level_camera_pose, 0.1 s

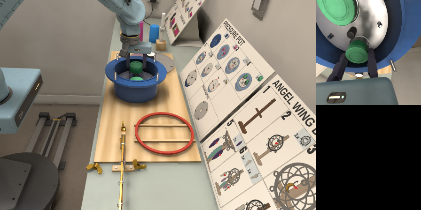R -70 444 830, 0 100 0, -100 0 -7, 49. Base. Camera 549, 5 60 79, 100 -8 0
R483611458500600500400500493049 B500500500

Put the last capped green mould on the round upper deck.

R483612458500600500400500493039
